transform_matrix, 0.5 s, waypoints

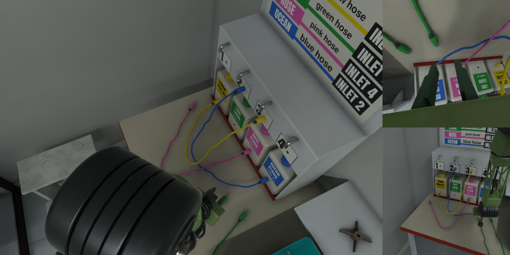R 822 -136 86, 66 -23 -71, 33 94 0, 33. Base. Camera 557 -154 1015, 44 19 -88, 39 -92 -1
matrix: -0.671 0.329 0.664 0.822 0.233 0.944 -0.233 -0.136 -0.704 -0.001 -0.710 0.086; gripper: 0.033
base: 0.000 0.000 0.000

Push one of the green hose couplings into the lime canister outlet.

matrix: -0.675 0.317 0.666 0.810 0.225 0.948 -0.224 -0.150 -0.703 -0.001 -0.711 0.068
